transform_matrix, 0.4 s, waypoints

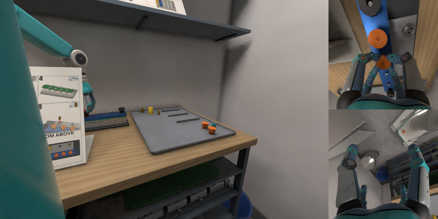R 448 -180 1044, 0 0 -100, 0 100 0, 126, tips 0 -73 123, 72 0 123, 0 72 123, -72 0 123. L 210 707 969, 2 0 -100, -31 95 -1, 24, tips 0 19 122, 18 0 122, 0 -19 121, -19 0 122. Base. Head 50 15. Camera 136 72 1118, 62 74 -26, 77 -64 0
right matrix: -1.000 0.000 -0.002 0.448 0.000 1.000 0.000 -0.180 0.002 0.000 -1.000 1.044; gripper: 0.126; thumb: 0.000 -0.073 0.123; index: 0.072 0.000 0.123; middle: 0.000 0.072 0.123; ring: -0.072 0.000 0.123
left matrix: -0.951 -0.308 0.022 0.210 -0.308 0.951 0.000 0.707 -0.021 -0.006 -1.000 0.969; gripper: 0.024; thumb: 0.000 0.019 0.122; index: 0.018 0.000 0.122; middle: 0.000 -0.019 0.121; ring: -0.019 0.000 0.122
base: 0.000 0.000 0.000
head: 0.871 0.262

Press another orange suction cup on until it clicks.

right matrix: -1.000 0.000 -0.001 0.448 0.000 1.000 0.001 -0.180 0.001 0.001 -1.000 1.044
left matrix: -0.951 -0.307 0.022 0.210 -0.307 0.952 -0.001 0.707 -0.021 -0.007 -1.000 0.970; gripper: 0.034; thumb: 0.000 0.024 0.122; index: 0.023 0.000 0.122; middle: 0.000 -0.024 0.122; ring: -0.024 0.000 0.123
